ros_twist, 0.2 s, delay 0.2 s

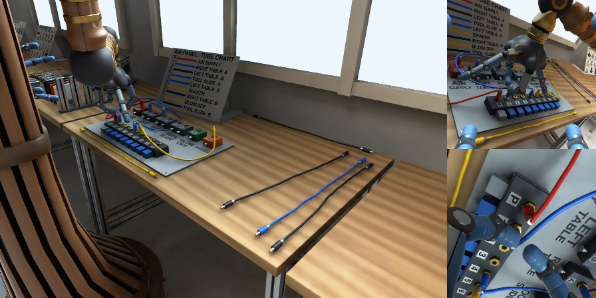R 308 139 86, 0 0 -100, 97 -24 0, 12, tips 0 -16 163, 140 0 163, 0 16 163, -146 0 157. L 122 298 244, 84 -55 2, -19 -26 95, 195, tips 0 110 179, 110 0 179, 0 -109 179, -109 0 179. Camera -220 -1006 505, 63 64 -44, 72 -70 0

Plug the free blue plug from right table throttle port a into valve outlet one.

right_twist: {linear: {x: -0.001, y: 0.002, z: 0.006}, angular: {x: 0.00, y: 0.00, z: 0.00}}
right_gripper: {position: 0.012}
right_thumb: {thumb_x: 0.000, thumb_y: 0.000, thumb_z: 0.000}
right_index: {index_x: 0.000, index_y: 0.000, index_z: 0.000}
right_middle: {middle_x: 0.000, middle_y: 0.000, middle_z: 0.000}
right_ring: {ring_x: 0.000, ring_y: 0.000, ring_z: 0.000}
left_twist: {linear: {x: 0.000, y: 0.000, z: 0.000}, angular: {x: 0.00, y: 0.00, z: 0.00}}
left_gripper: {position: 0.195}
left_thumb: {thumb_x: 0.000, thumb_y: 0.000, thumb_z: 0.000}
left_index: {index_x: 0.000, index_y: 0.000, index_z: 0.000}
left_middle: {middle_x: 0.000, middle_y: 0.000, middle_z: 0.000}
left_ring: {ring_x: 0.000, ring_y: 0.000, ring_z: 0.000}
